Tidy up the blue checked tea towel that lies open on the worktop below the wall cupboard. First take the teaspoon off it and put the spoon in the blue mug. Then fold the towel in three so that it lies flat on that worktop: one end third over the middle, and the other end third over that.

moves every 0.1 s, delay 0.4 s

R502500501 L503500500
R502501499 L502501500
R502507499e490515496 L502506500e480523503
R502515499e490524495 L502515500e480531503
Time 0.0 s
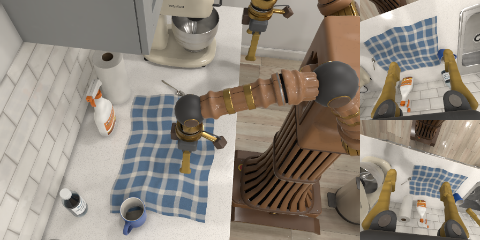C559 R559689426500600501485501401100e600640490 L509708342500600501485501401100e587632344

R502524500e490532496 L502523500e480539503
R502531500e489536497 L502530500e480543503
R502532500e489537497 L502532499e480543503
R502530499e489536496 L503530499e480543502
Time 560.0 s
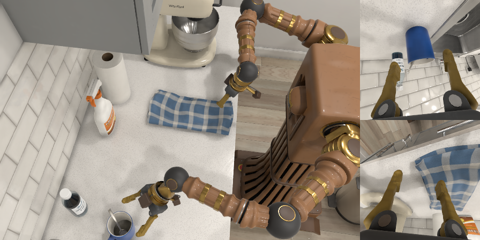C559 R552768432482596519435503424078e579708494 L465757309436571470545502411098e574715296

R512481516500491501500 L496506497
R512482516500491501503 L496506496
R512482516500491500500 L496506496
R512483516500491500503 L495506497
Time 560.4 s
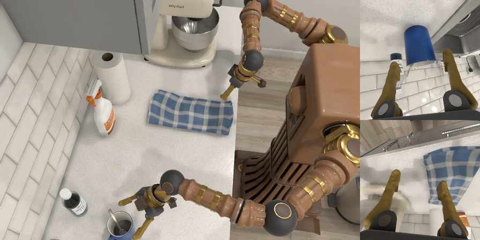C559 R554759437480596517443502418086e583704500 L462759307436571470545502411098e572716298

R512484516500492500500 L495506497
R512484516499492500500 L495506496
R512485515499493500500e511507518 L496505495
R511487514500493500504 L497505497
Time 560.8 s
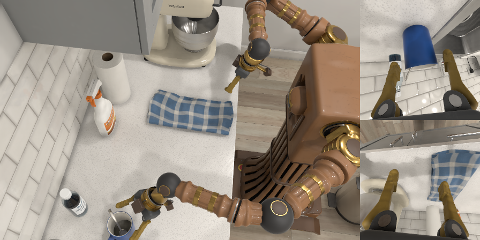C559 R558753442477596514452501412093e587701507 L460761306436571470545502411098e571717300

R511488512500494500500 L498504498
R509490510500494500500 L499503498
R508492508 L500502498
R507494506500497500500 L501501499
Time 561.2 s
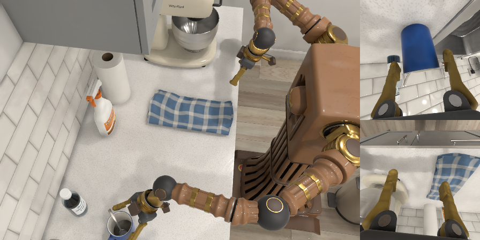C559 R561748448476596511460500408096e593700514 L457764305436571470545502411098e569718302

hold
R503498501
hold
hold
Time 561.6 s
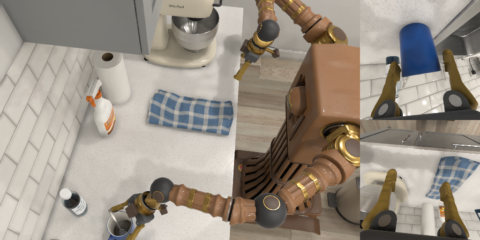C559 R564745452475596509467500406100e596700518 L455765304436571470545502411098e568719304

L504499500499500500495
hold
hold
L504499500
L504499500500500500494
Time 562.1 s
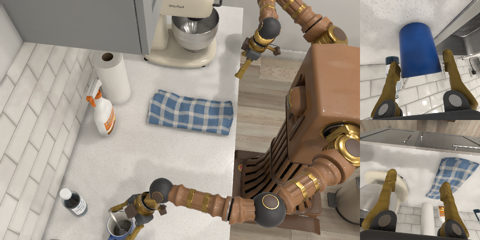C559 R564745453475596509468500405100e597700519 L454765304436570470545502410098e567719304

hold
L505499500500500500495
hold
L505499500500500500490
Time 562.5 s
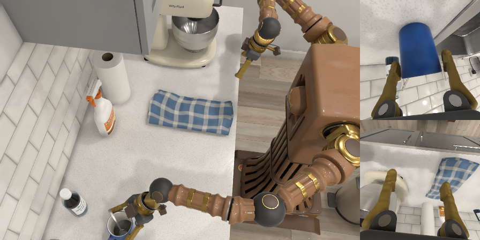C559 R564745453475596509468500405100e597700519 L454766304436570469545501410093e567719305

L505499500500500500490
hold
L504499500
hold
